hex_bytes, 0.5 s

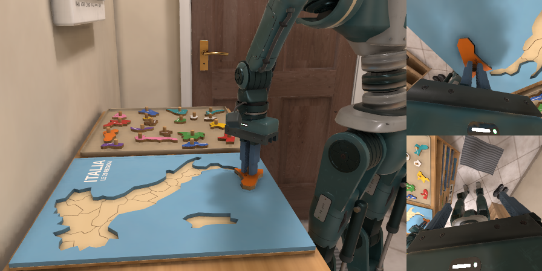R 381 -10 1339, 0 100 0, 81 0 59, 110. L 103 335 766, 0 100 0, -72 0 70, 10. Base. Camera 375, 0 32 95, 100 0 0

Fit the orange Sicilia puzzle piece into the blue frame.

8008008008008008000007FF80381E80080080EFFF800800800
